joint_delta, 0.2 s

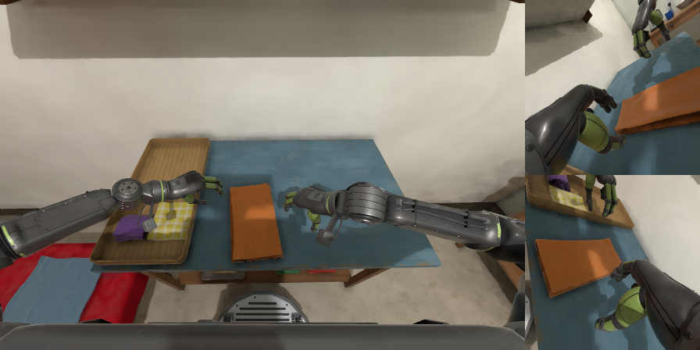R joints 50 58 -76 133 40 -56 35, 357 -111 883, 2 3 -100, 71 71 3, 79, tips 15 -1 125, 24 94 125, 7 94 125, -10 40 66, -21 39 59. L joints 40 66 -68 106 133 -22 -77, 434 167 872, 22 -42 -88, -41 78 -47, 50, tips 15 -14 124, 24 -79 125, 7 -79 125, -10 -40 66, -21 -39 59. Torso joints 445. Base. Head 0 51. Camera 98 1 1407, 62 0 -78, 0 -100 0

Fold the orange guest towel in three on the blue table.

R492477502498475478528499t500500500i500499500m500500500r500500500l500500500 L500500500500500499500501t500500500i500500500m500500500r500500500l500500500 B500500500 E500499
